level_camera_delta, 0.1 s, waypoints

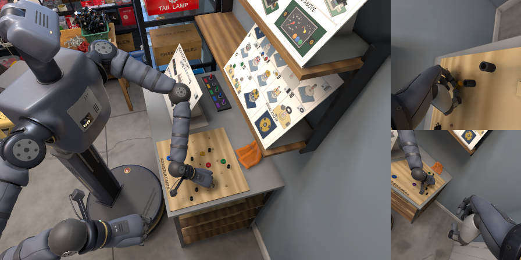R -178 730 164, 0 100 0, 93 0 37, 11, tips 17 28 107, 17 66 108, 6 43 74, -10 40 66, -21 39 60. L 44 1073 470, 19 89 41, -91 0 42, 0, tips 17 -36 107, 19 -55 107, 6 -45 65, -10 -42 57, -21 -41 52. Base. Camera 1082, -1 81 58, 100 1 0

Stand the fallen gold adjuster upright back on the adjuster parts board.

R499500500499499500501t500500500i500500500m500500499r500500500l500500499 L501499500500499500501t500503500i500498500m500501501r500501500l501501501 B500500500
